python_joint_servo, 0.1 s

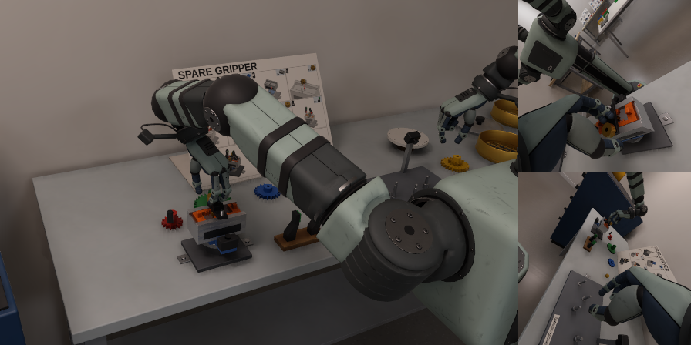R joints 160 64 28 112 45 -38 -100, 431 -277 1019, 0 -1 -100, 42 91 -1, 10, tips 12 23 104, 12 56 105, 5 37 62, -8 34 55. L joints 116 19 8 54 -33 -99 -129, 518 271 949, 1 -1 -100, 90 43 0, 33, tips 10 -12 104, 23 -56 104, 5 -61 105, -8 -34 56. Torso joints 693. Base. Camera -291 611 1520, 75 -42 -51, -46 -89 6
right.servo_j([2.795, 1.114, 0.480, 1.947, 0.789, -0.667, -1.743])
right.gripper.move(0.010)
right.move_thumb(0.012, 0.023, 0.104)
right.move_index(0.012, 0.056, 0.105)
right.move_middle(0.005, 0.037, 0.062)
right.move_ring(-0.008, 0.034, 0.055)
left.servo_j([2.024, 0.324, 0.139, 0.936, -0.571, -1.726, -2.259])
left.gripper.move(0.033)
left.move_thumb(0.010, -0.012, 0.104)
left.move_index(0.023, -0.056, 0.104)
left.move_middle(0.005, -0.061, 0.105)
left.move_ring(-0.008, -0.034, 0.056)
torso.move(0.693)
base.move(0.000, 0.000, 0.000)

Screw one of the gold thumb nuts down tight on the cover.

right.servo_j([2.789, 1.114, 0.476, 1.934, 0.786, -0.673, -1.754])
right.move_index(0.012, 0.055, 0.105)
right.move_ring(-0.008, 0.034, 0.056)
left.servo_j([2.107, 0.441, 0.199, 1.104, -0.401, -1.478, -1.997])
left.gripper.move(0.030)
left.move_thumb(0.012, -0.018, 0.104)
left.move_index(0.019, -0.061, 0.105)
left.move_middle(0.005, -0.061, 0.106)
left.move_ring(-0.008, -0.034, 0.055)
